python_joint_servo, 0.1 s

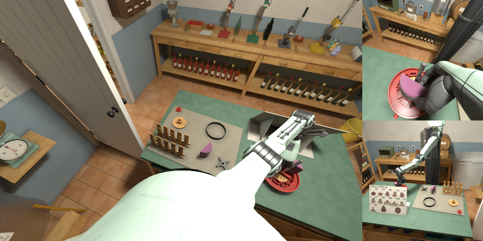R joints 51 52 38 -20 -108 165, 409 -566 143, 6 -34 -94, -81 53 -24, 28, tips 20 32 149, 31 80 150, 9 79 149, -13 52 67. Torso joints 793. Base. Camera 104 1 895, 59 2 -80, 3 -100 0
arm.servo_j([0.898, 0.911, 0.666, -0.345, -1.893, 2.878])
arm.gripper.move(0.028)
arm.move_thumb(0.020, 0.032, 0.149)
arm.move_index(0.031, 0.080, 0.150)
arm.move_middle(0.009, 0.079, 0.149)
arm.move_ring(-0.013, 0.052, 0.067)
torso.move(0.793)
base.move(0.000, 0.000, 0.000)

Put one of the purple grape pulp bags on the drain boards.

arm.servo_j([0.902, 0.895, 0.696, -0.340, -1.910, 2.885])
arm.gripper.move(0.013)
arm.move_thumb(0.021, 0.062, 0.139)
arm.move_index(0.029, 0.061, 0.144)
arm.move_middle(0.008, 0.066, 0.144)
